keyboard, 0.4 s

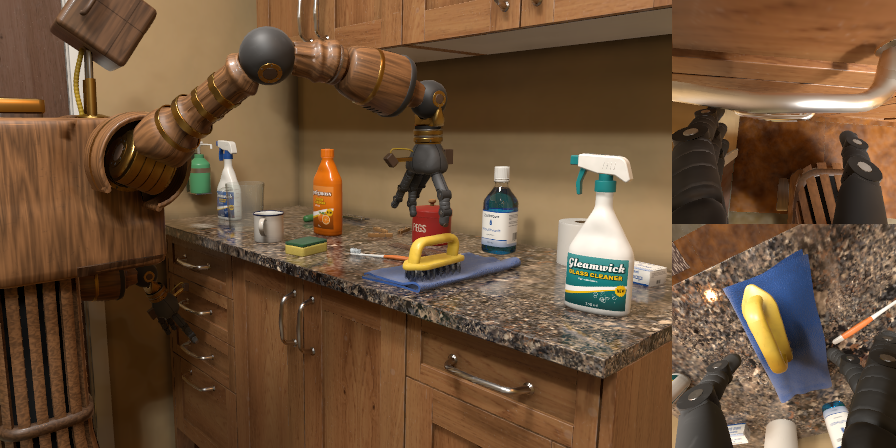R 191 180 1200, 2 100 3, -40 -2 92, 100, tips 0 -60 145, 23 100 132, 0 58 147, -23 103 129. L -478 633 1732, 37 88 31, 64 0 -77, 126, tips 0 76 145, 23 -74 147, 0 -74 147, -23 -74 147. Camera 1227, 0 17 99, 100 0 0

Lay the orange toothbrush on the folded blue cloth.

R> a25 f3 w62 i2 e20 x28 thumb 0 8 1 middle 0 -15 -7
